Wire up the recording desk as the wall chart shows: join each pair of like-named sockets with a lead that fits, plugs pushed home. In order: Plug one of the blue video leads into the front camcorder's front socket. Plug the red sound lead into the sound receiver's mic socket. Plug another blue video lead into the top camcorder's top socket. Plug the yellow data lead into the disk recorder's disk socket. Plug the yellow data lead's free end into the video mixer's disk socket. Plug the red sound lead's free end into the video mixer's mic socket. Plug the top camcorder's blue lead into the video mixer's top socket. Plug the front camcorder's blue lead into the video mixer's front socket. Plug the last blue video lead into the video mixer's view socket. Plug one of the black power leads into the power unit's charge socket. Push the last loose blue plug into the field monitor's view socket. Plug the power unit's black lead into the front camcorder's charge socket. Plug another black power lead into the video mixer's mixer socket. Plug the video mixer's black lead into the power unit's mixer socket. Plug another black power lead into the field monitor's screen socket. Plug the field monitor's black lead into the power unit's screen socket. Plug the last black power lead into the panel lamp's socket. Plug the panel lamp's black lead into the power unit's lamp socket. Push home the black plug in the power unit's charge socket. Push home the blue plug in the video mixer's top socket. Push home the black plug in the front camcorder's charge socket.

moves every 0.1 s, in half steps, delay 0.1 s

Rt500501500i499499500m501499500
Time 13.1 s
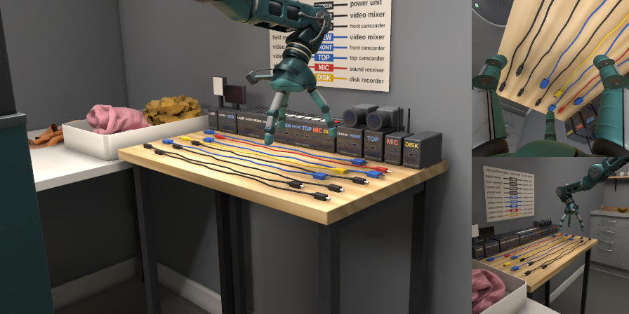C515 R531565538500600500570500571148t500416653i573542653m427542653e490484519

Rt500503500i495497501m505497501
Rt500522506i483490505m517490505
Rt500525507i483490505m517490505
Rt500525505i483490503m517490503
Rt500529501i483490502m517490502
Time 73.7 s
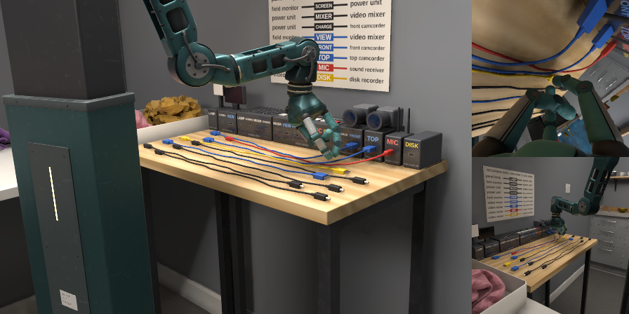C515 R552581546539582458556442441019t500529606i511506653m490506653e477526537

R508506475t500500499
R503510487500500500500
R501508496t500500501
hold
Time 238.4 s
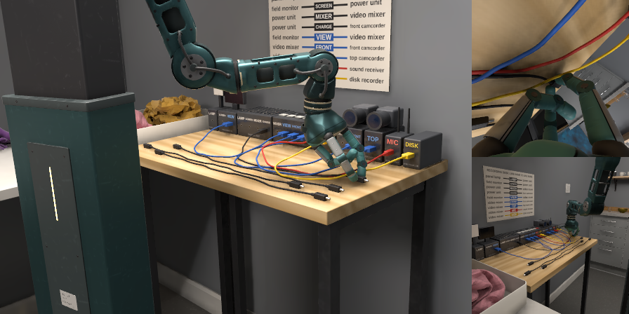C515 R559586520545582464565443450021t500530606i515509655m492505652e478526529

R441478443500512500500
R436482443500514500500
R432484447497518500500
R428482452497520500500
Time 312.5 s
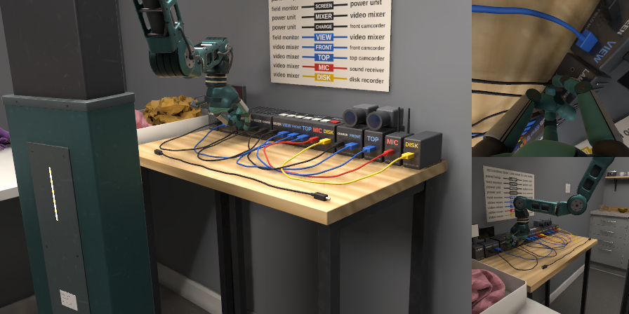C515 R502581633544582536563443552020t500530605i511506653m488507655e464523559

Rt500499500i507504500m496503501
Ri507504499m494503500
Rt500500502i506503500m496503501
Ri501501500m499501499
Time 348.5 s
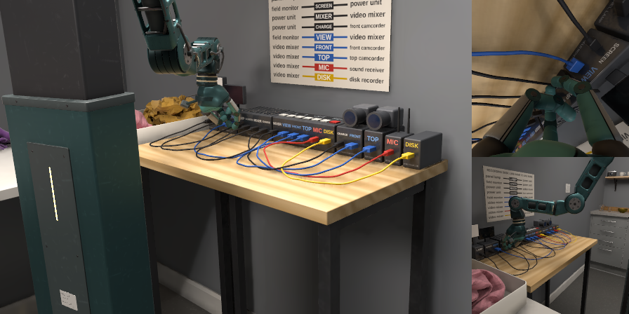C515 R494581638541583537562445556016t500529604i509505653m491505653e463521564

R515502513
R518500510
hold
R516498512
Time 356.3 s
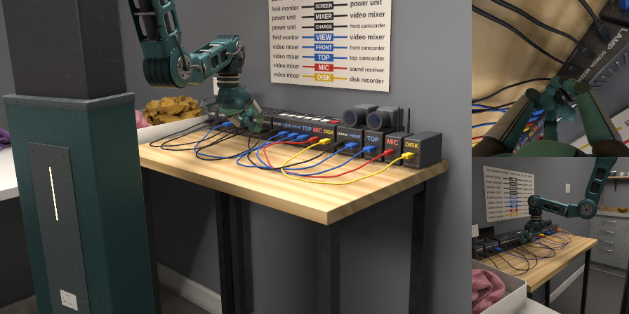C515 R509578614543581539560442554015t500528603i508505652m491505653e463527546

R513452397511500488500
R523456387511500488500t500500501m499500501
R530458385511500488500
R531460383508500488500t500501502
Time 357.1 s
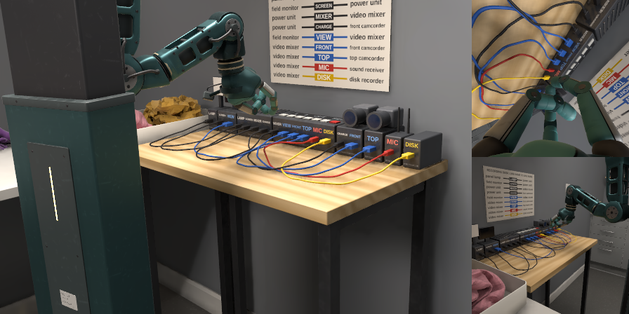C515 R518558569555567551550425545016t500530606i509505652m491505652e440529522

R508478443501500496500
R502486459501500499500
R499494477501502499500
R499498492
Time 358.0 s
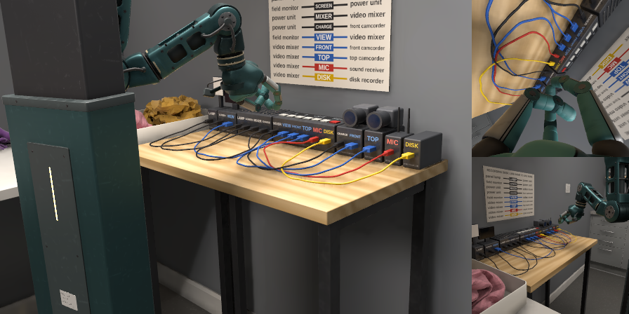C515 R520554558557564552548423543016t500529604i509505652m491505652e435528525

R515504537499500501500t500500498
R529538561493500507500
R539562577489500512500t500499498
R543572584485500516500
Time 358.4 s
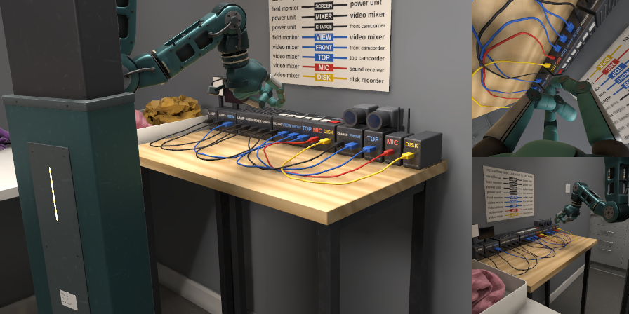C515 R523555565556565551548424543016t500529604i509505652m491505652e441529524

R543570581484500518500
R537562573484500518500t500500501
R529548555485500516500
R522536541488498513500t500501502
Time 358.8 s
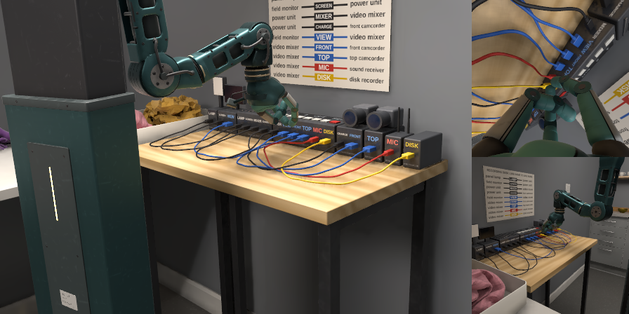C515 R531569580549575544556434550016t500529603i509505652m491505652e459529532

R519526527493498507500t500501502
R515520516497500503500
R509512508t500499498
R503504503
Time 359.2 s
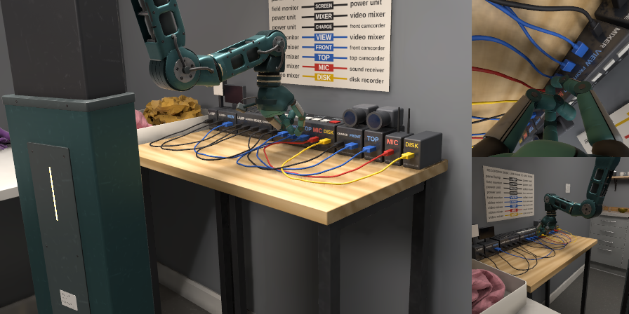C515 R536577588543582538561443555016t500530606i509505652m491505652e468528539

hold
hold
Ri505503500m495503500
Rt500500501
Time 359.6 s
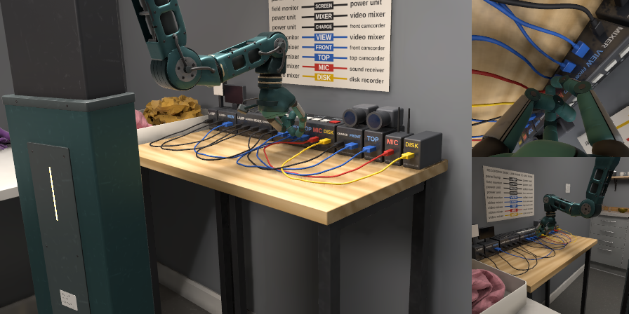C515 R536577589543582538561443555016t500528604i509505652m491505652e468528539

Rt500501501
Rt500501502
Rt500501502
hold
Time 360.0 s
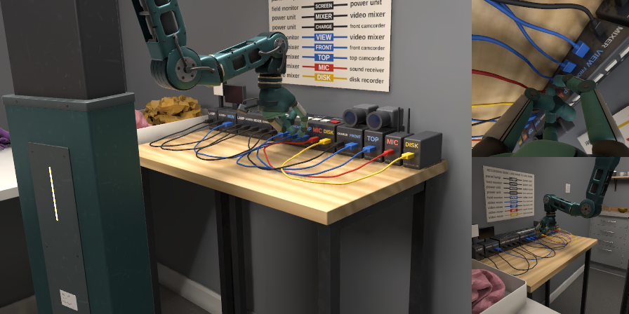C515 R536577589543582538561443555023t500529605i513508652m486508652e468528539

Rt500499498
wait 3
R500504503
R500512503
R500520503t500501501
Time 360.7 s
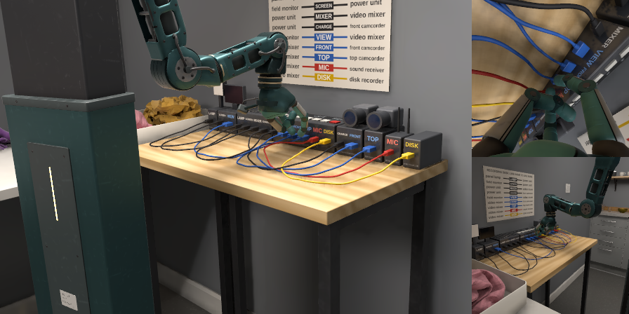C515 R536578589543582538561443555023t500528604i513508652m486508652e468528539

R500524503t500501502
R500516503t500501502
Rt500500502
Rt500500501
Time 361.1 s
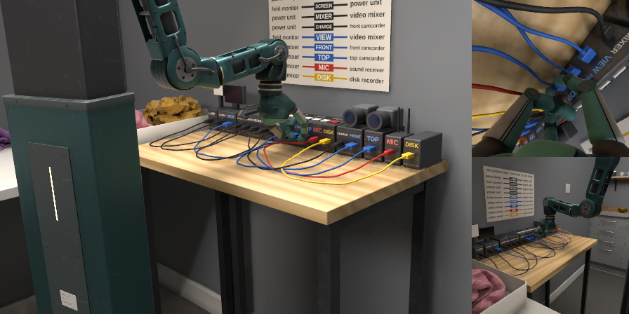C515 R536582589543582538561443555024t500529606i513508652m486508652e468527539

hold
Ri497498500m503498500
hold
hold
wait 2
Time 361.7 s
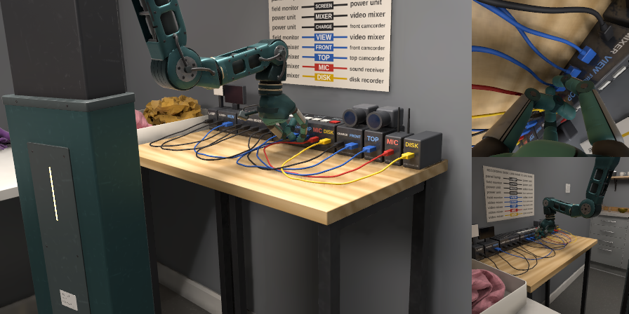C515 R536582589543582538561443555020t500530606i511506652m489507652e468527539

hold
Rt500500498
Rt500499497
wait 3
Rt500501501
Rt500501502
Rt500501502
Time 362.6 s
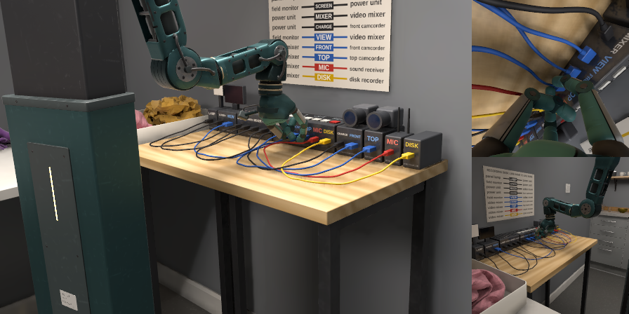C515 R536582589543582538561443555019t500529604i510506652m489506652e468527539

R504500501t500500502
R510500504t500500501
R512498505t500499498
R510496506i500500501
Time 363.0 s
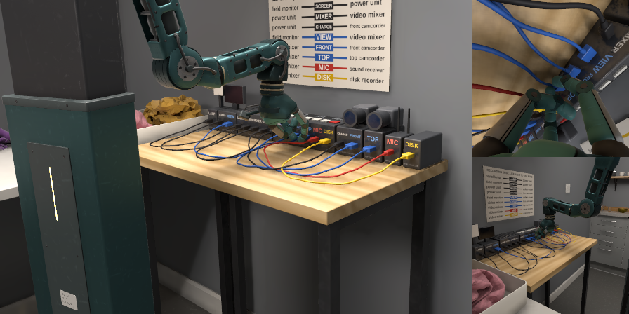C515 R537582590543582538561443555019t500529606i511506652m489506652e469527540

R510494509m500500501
R511494512t500500499
R513496512i501501502
R515498513t500500501i502501502m499501502
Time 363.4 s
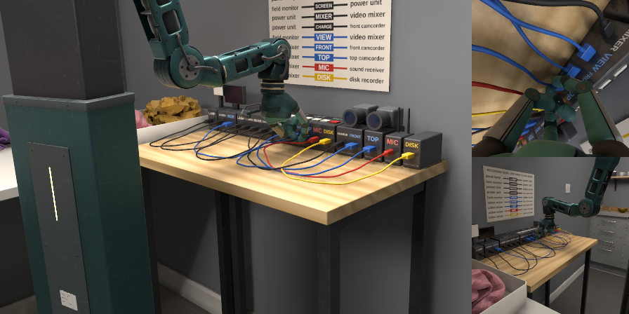C515 R537582590542582538561443555017t500529604i510506652m490506652e470527540

hold
Rt500501502i503502501m498501501
hold
hold
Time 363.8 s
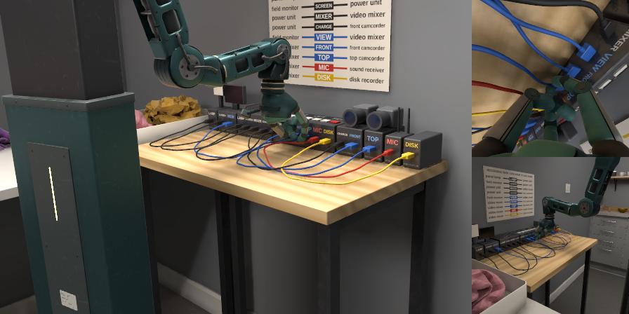C515 R537581590542583537561444555018t500529605i510506653m490506653e470527541

R506498505
R496496496
R485484484t500499498i501500500m499500500
R481472467
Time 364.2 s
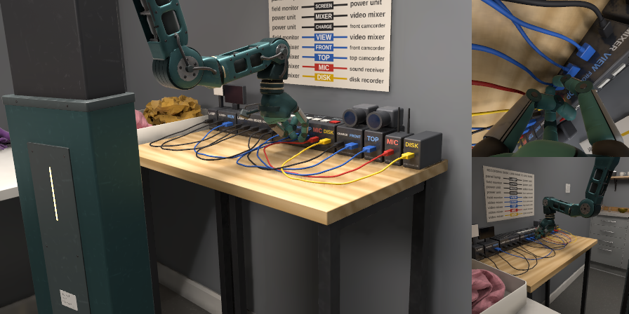C515 R537581589543582538561443555021t500530606i512507653m489506653e469527540

R507466444t500499499
R540470428
R565480424t500500501
R574492429t500501502
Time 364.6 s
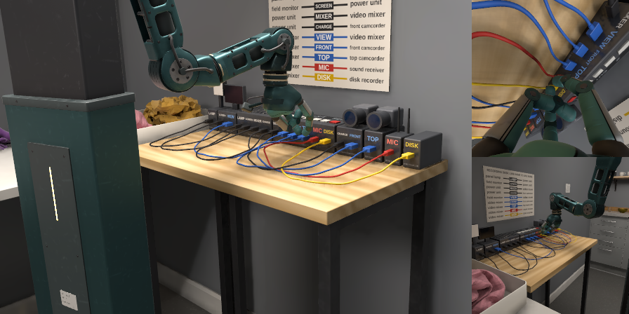C515 R539575579543582538561442555019t500529604i511506653m489506653e467528536

R570502445
R557508462
R537512485t500499498
R521514503
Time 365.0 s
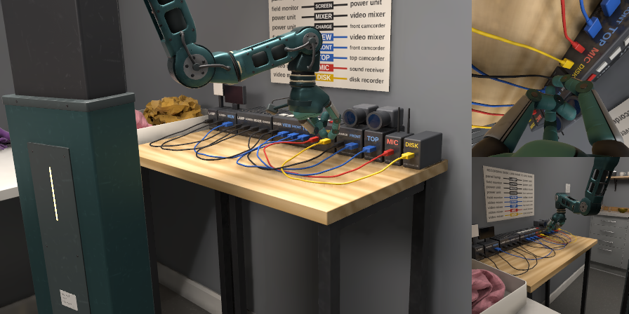C515 R553575567542582539561443555019t500530606i511506653m489506653e476526535

R510510506t500499498
hold
hold
R500500500t500500501
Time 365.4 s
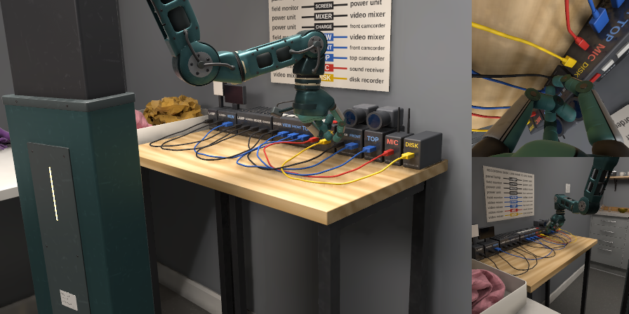C515 R556577567543582538561443555019t500529604i511506653m489506653e479525536

Ri503502500m497502500
Rt500501502
Rt500501502
hold
Rt500499498
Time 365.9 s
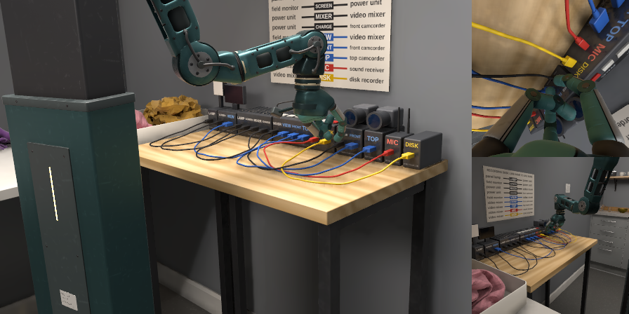C515 R556577567543582538561443555023t500529605i513508652m487507652e479525536

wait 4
Rt500501501
hold
Rt500501502
Rt500500502
hold
R500506503t500500501
R502514504
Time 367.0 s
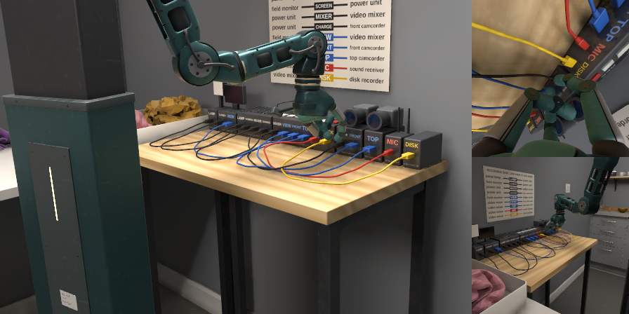C515 R556577567543582538561443555024t500529606i514508653m486508653e479525536

R503524503
R501530501
R500520500
R500506500
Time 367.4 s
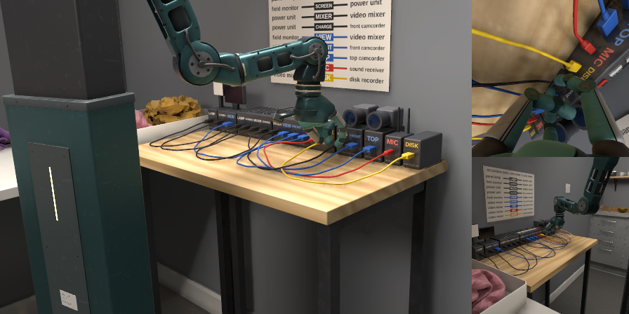C515 R556581568543582538561443555024t500529607i514508653m486508653e479525536

R500500500
hold
Ri495497500m505497500
hold
hold
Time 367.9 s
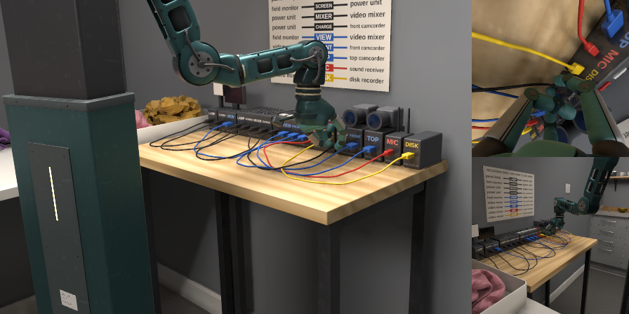C515 R556582568543582538561443555023t500530607i513508653m487508653e479525536

hold
Ri498499500m503498499
Ri497498499m505497498
Ri496498498m506497497
Rt500499497i495497497m507496496
Ri494497497
Ri494496496m508496495
hold
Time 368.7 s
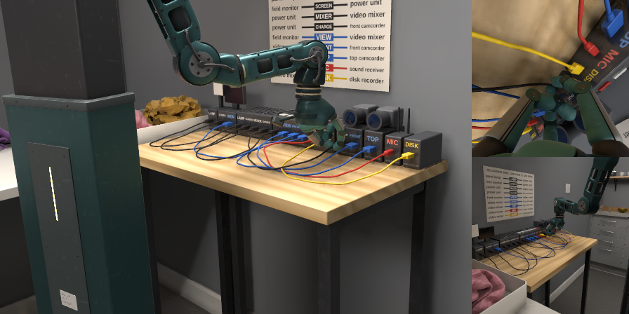C515 R557582568543582538561443555016t500529604i509505653m491505653e479525536

hold
R503500503
R507498507
R509496508501500501500
R512494511t500501503i500500501m500500501
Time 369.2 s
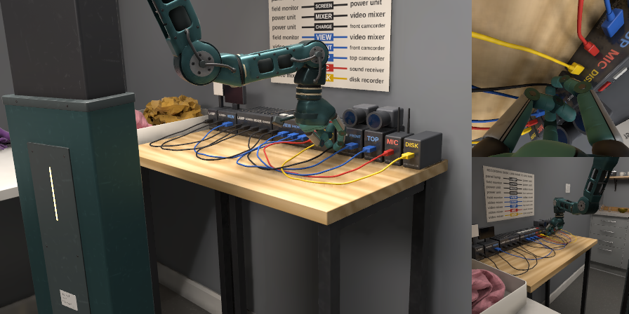C515 R557582568543582538561443555016t500529604i509505652m491505652e480525537

R515492513t500501502
R516492515t500500499
R518494516i499499501m500500501
R519494517
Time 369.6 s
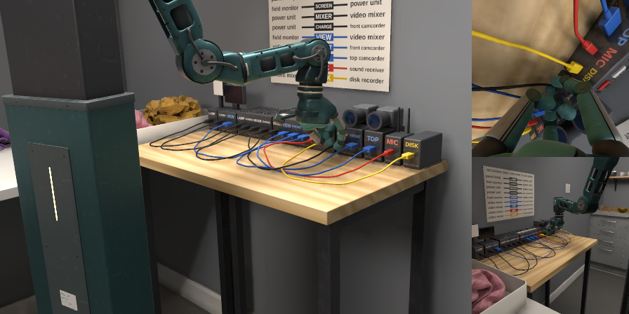C515 R557582568541583538562444555017t500529605i509505653m491505653e482524537

R519494517501498496500
hold
hold
R510498509
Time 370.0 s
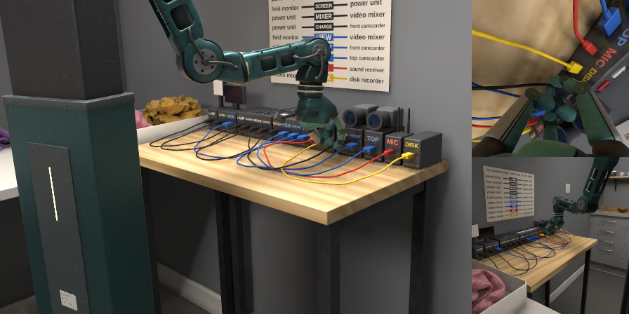C515 R557582568541583537562445555016t500529604i509505653m491505653e482524537

R500498503
R488488492
R475472483503500497500t500501502i499499497m501499498
R455454476507500493500t500500499m503498497
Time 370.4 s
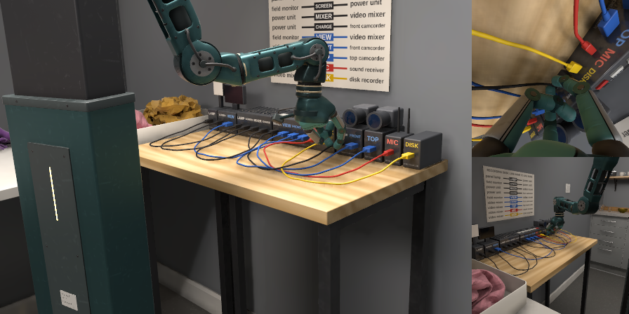C515 R556581568542582538561443555017t500529604i509505654m490506654e479525536

R436444473511500488500i500500499m501499499
R418436472513500485500
R409434476516500482500
R408436480519500482500t500500501
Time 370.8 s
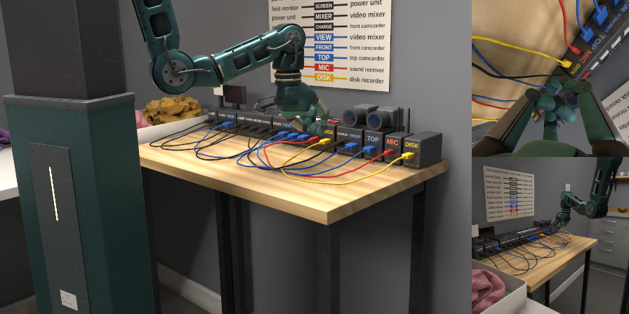C515 R544569562548576543557435551015t500529603i509505652m492505652e464529531

R414440483517500483500
R428448482512500487500t500500502
R442456481509500490500t500501502
R461468481t500501502
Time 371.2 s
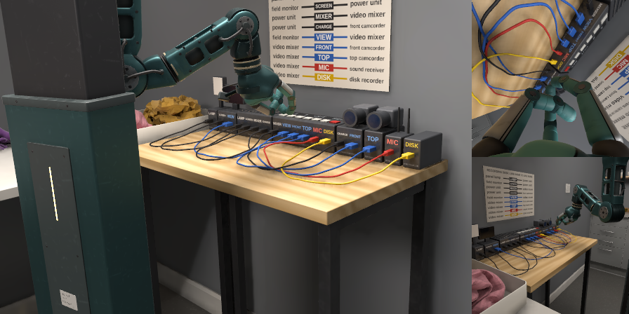C515 R526556558557565551548424543015t500529604i508505652m492505652e441529526

R475480483503498497500
R488490489t500499498
R496498496
hold
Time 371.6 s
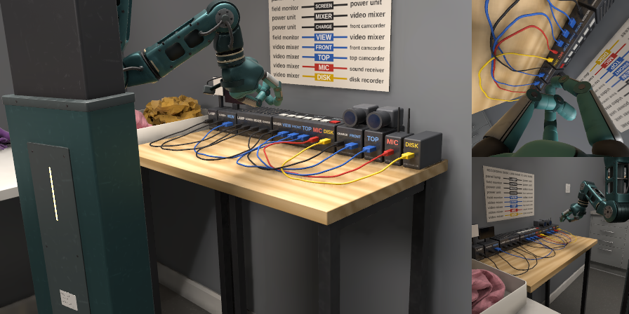C515 R520551555558562553546421541016t500529605i508505652m492505652e434528526

hold
Rt500492522i501501500m499501500
Rt500461546i506503500m494504500
Rt500450544i511506500m489506500
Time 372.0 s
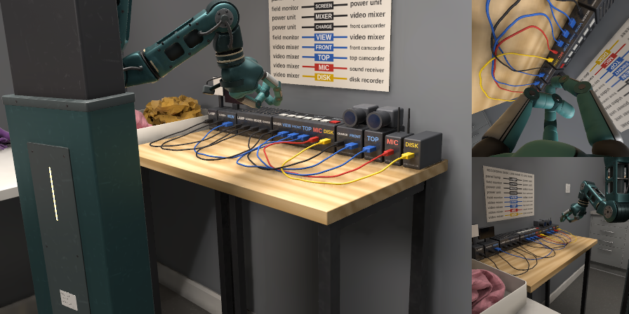C515 R520551555558562553546421541013t500525616i509505652m491505652e434528526

Rt500459525i514508500m485508500
Rt500467509i516509500m484509500
Rt500478502i517510500m483510500
Rt500482501i517510500m483510500
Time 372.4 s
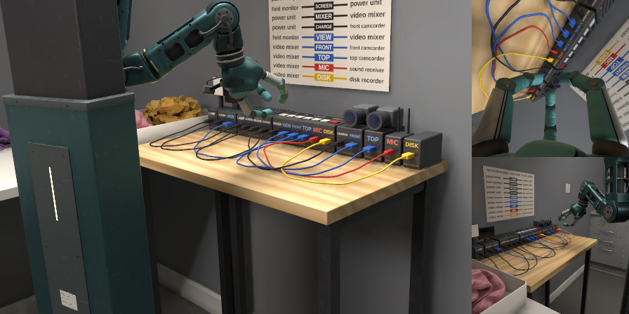C515 R520551555558562553546421541032t500477652i522513652m478513652e434528526

Rt500485499i517510500m483510500
Rt500482499i516510500m484509500
Rt500479500i516509500m484509500
Rt500482500i516509500m484509500
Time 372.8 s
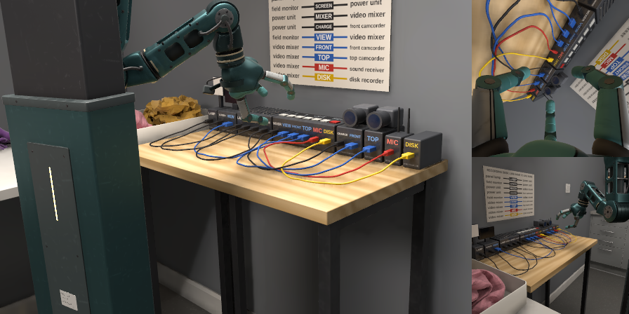C515 R520551555558562553546421541078t500454652i542524652m458524652e434528526

Rt500481500i516510500m483510500
Rt500481500i517510500m486508500
Rt500481500i515509500m488507500
Rt500489501i508505501m488507500
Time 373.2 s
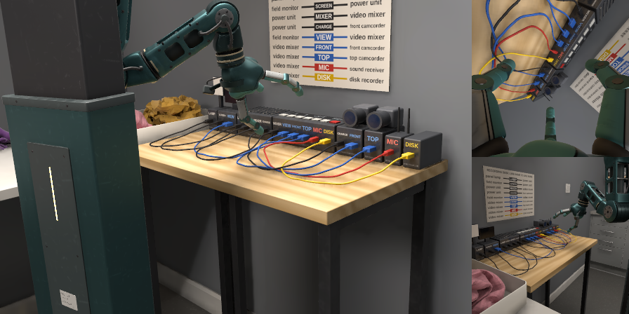C515 R520551555558562553546421541125t500429653i562536653m439535653e434528526

Ri506503500m492505500
Rt500498500
Rt500497499
Rt500498499
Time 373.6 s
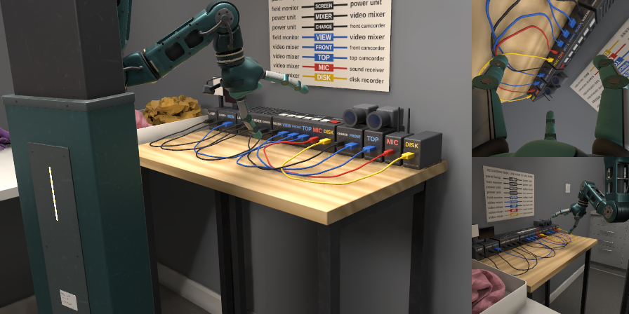C515 R520551555558562553546421541148t500417653i573542653m427542653e434528526

hold
Rt500501500
hold
hold
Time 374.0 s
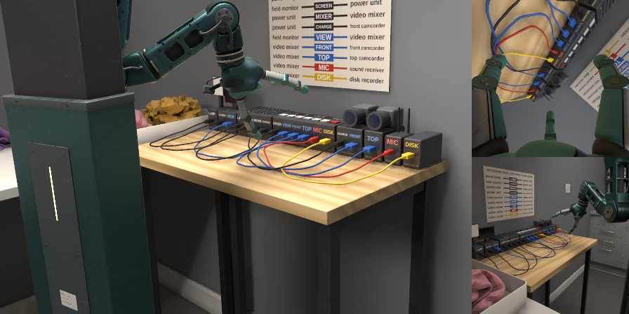C515 R520551555558562553546421541148t500415652i573542653m427542653e434528526

hold
hold
hold
hold
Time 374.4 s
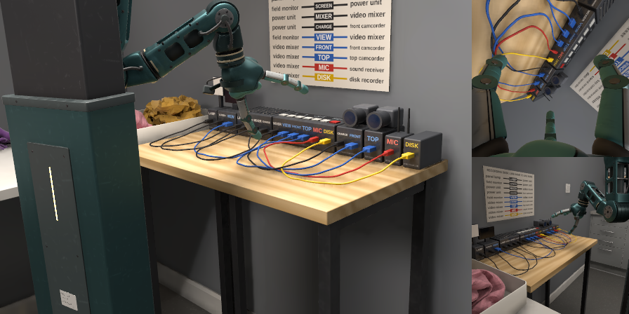C515 R520551555558562553546421541148t500416653i573542653m427542653e434528526

done
